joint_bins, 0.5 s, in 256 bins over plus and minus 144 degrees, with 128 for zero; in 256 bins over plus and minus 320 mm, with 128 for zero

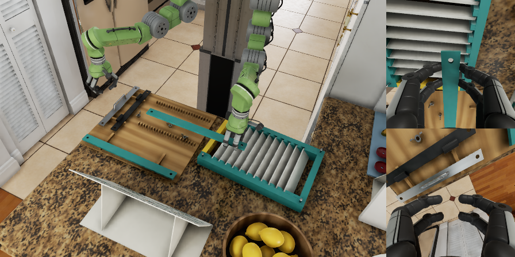R joints 20 -14 86 35 49 -133 54, 489 -347 114, 0 0 -100, 90 -43 0, 27, tips 18 -21 130, 18 22 131, -18 22 131, -18 -21 131. L joints 12 -6 70 48 123 146 -70, 521 280 122, 1 -2 -100, 100 -2 1, 28, tips 19 21 146, 18 -22 146, -18 -22 146, -18 22 146. Torso joints 841. Base. Camera 1348 477 1053, -63 -28 -72, -44 90 3

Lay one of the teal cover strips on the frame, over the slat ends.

128 128 128 128 128 128 128 54 128 128 128 128 128 128 128 128 128 128 128 128 144 123 134 126 129 127 111 26 128 128 128 128 128 128 128 128 128 128 128 128 128 128 128 128
